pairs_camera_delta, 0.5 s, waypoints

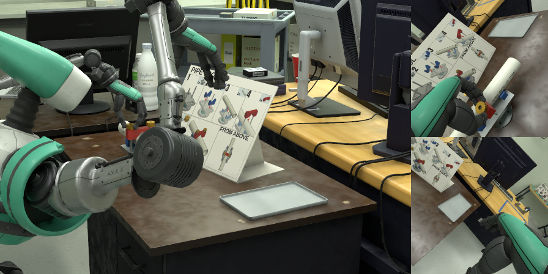R -29 -106 1434, 0 96 29, 77 -18 62, 96, tips 15 -12 123, 21 106 124, 4 106 125, -13 107 122, -28 104 102. L -225 -38 2035, -1 96 29, -100 1 -7, 17, tips 13 -31 123, 24 -63 124, 6 -64 124, -10 -42 57, -22 -42 51. Base. Camera 700, 0 -96 -29

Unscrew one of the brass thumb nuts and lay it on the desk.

R: position x=+0 y=+0 z=+0 | L: position x=+2 y=-1 z=+0 rotation rx=+0.5 ry=-62.2 rz=-19.0 grip=-15 thumb thumb_x=+3 thumb_y=-19 thumb_z=-6 index index_x=-2 index_y=+8 index_z=-2 middle middle_x=+0 middle_y=+9 middle_z=-4 ring ring_x=-1 ring_y=+0 ring_z=+0 little little_x=+0 little_y=+0 little_z=+0 | base forward=+0 left=+0 turn_left=+0.0
